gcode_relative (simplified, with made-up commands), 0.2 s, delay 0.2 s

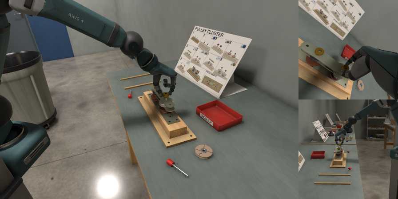R 325 -507 141, 0 0 -100, 44 -90 0, 11, tips 15 29 124, 16 64 125, 7 45 62. Base. Camera -323 -593 505, 84 20 -51, 19 -98 -7

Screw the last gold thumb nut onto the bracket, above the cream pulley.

G91 G1 X-0.1 Y-0.1 Z-2.0 A0.0 B0.0 C0.0 S0.0
